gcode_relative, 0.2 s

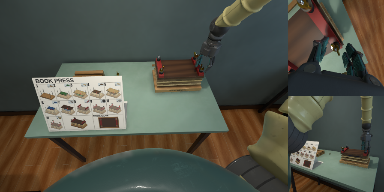R 665 -519 189, 0 0 -100, -87 -49 0, 54. Head -14 52. Camera 123 -20 722, 60 -15 -78, -25 -97 0

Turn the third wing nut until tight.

G91 G1 X-0.5 Y0.5 Z0.0 A0.2 B0.5 C23.2 S53.8
